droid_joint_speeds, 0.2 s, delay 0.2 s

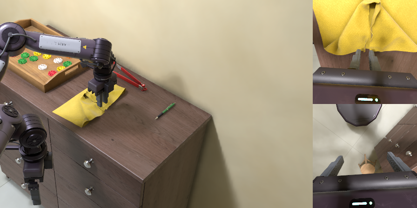R joints 150 10 -100 112 -63 54 -160, 305 43 156, 0 0 -100, 0 100 0, 110. L joints -33 133 15 77 -73 39 56, 494 506 52, 0 0 -100, 72 70 0, 20. Torso joints 561. Camera 460 -672 1079, 16 74 -65, 99 -13 9

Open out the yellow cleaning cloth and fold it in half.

[0.00, 0.00, 0.00, 0.00, 0.00, 0.00, 0.00, 0.00, 0.19, -0.21, 0.06, 0.38, 0.08, -0.49, 0.41, 0.82, 0.000]
